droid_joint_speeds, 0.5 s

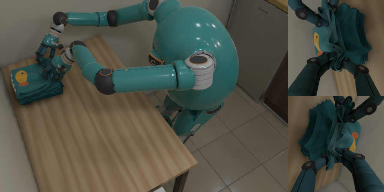R joints 58 49 -13 86 67 -67 -16, 674 -236 905, 57 46 -69, 53 43 73, 3, tips 0 -15 147, 12 5 147, -12 6 147. L joints 109 19 -85 74 44 -66 82, 646 -130 905, 72 -14 -68, -67 13 -73, 0, tips 0 11 146, 12 -6 147, -12 -6 147. Torso joints 427. Base. Camera 426 829 1793, -16 -62 -76, -97 25 0

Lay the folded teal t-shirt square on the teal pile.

[-0.03, 0.00, -0.04, 0.00, -0.02, -0.02, 0.01, 1.00, 0.000, 0.000, 0.000, 0.000, 0.000, 0.000, 0.000, 0.000, 0.000, -0.04, -0.04, 0.01, -0.05, 0.05, 0.00, -0.03, 1.00, 0.000, 0.000, 0.000, 0.000, 0.000, 0.000, 0.000, 0.000, 0.000, 0.000, 0.000, 0.000, 0.000]
